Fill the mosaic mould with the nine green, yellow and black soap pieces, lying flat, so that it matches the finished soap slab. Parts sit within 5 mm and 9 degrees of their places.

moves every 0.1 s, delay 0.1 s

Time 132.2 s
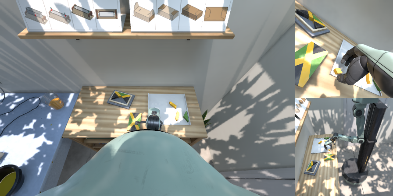C555 R509708342499600499515501599042t519526649i531587649m509587650r487548579e499666228 E500556

R500512500e500511500
R500511500e500512500
R500505500
hold
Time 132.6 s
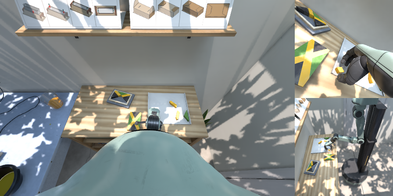C555 R509709342499600499515501599042t519526649i531587649m509587650r487548579e499666228 E500556

hold
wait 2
R500501500
R500503500
R500504500
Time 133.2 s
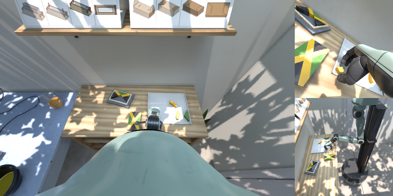C555 R509709342499600499515501599042t519526649i531587649m509587650r487548579e499666228 E500556

R500505501
R500505501
R500504500
R500503499500499500500
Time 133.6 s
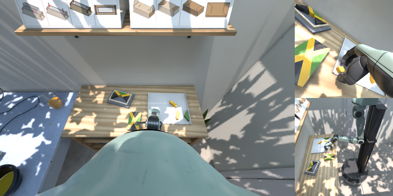C555 R509712342499600499515501599042t519526649i531587649m509587650r487548579e499666228 E500556

R500502500
R500501500
hold
hold
hold
